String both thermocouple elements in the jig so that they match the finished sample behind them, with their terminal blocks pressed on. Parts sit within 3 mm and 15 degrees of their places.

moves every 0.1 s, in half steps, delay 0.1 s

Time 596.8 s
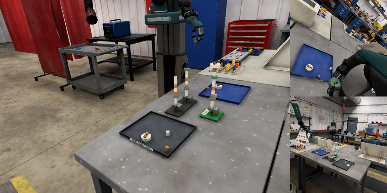C525 R574547547500600500538500408021t515527624i521564625m504564625e546414602

R458500420500516500500
R458500420499516499500
R457500419499516499500
R457502419500514500500
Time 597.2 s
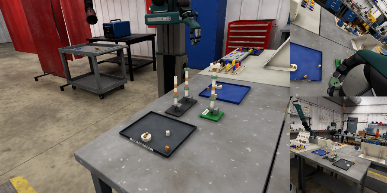C525 R566548530501600500527500404021t515527624i521564625m504564625e542418595

R457502419500514500500
R457500419499512499500
R455500420497512500500
R457500422499512499500
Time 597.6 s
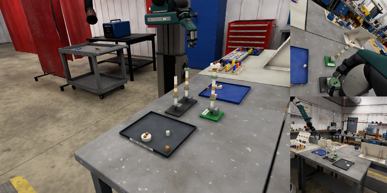C525 R557548512501600501517501402021t515528624i521564625m504564625e538424588

R458500420499512499500
R458502420499510499500
R460502422499510499500t499507499
R458500420499510499500
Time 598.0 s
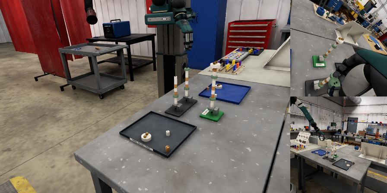C525 R549548495502600501509500400021t515528624i521564625m504564625e534432581

R460498419499508499500
R460500422497508500500
R460502422499508499500
R458500420499508499500
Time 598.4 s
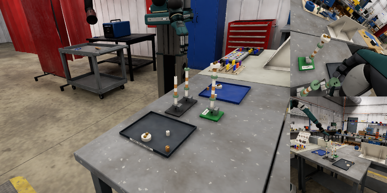C525 R540549478503600500502500400021t515527624i521563625m504564625e530443575

R460500422499508499500
R464500432499506499500
R472500443497504500500
R481508463497504500500
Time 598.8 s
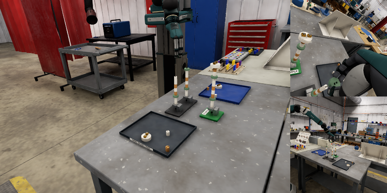C525 R533549462504600501497501400021t515527624i521563625m504564625e527458569

R490516484
R496512496
hold
hold
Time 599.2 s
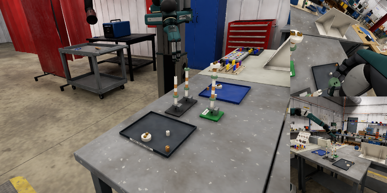C525 R531551458504600500495500400021t515527624i521563625m504564625e526462568

hold
R499506501499502499500
R499510501500504497500
R499512501500504497500
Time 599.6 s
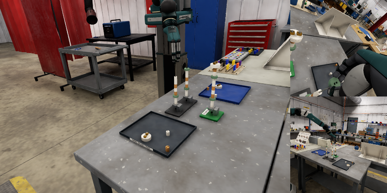C525 R531552458505600499494500400021t515527624i521563625m504564625e526463568

R499510501500504497500
R499506501t501507498m501497499
hold
hold
